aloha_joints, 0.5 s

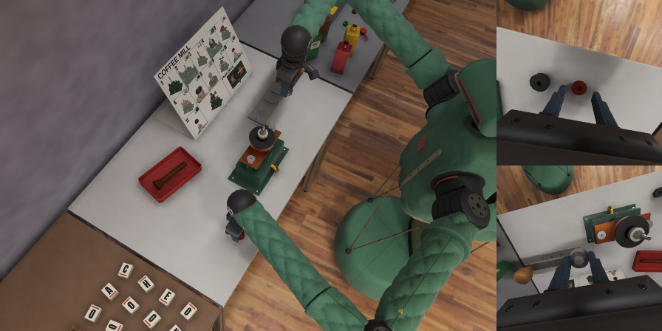R joints 115 36 -86 108 -65 101 -83, 656 -64 283, 0 0 -100, 38 93 0, 33. L joints 113 59 -113 108 100 -84 24, 739 355 35, 0 0 -100, 38 93 0, 48. Torso joints 480. Camera 691 897 1384, 4 -51 -86, -99 -15 4
[1.976, 1.027, -1.972, 1.887, 1.745, -1.459, 0.422, 0.44, 2.010, 0.623, -1.505, 1.878, -1.132, 1.757, -1.448, 0.30, 0.480]

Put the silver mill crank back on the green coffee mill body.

[1.977, 1.027, -1.971, 1.888, 1.746, -1.460, 0.423, 0.44, 2.006, 0.491, -1.514, 1.753, -1.149, 1.749, -1.446, 0.00, 0.480]
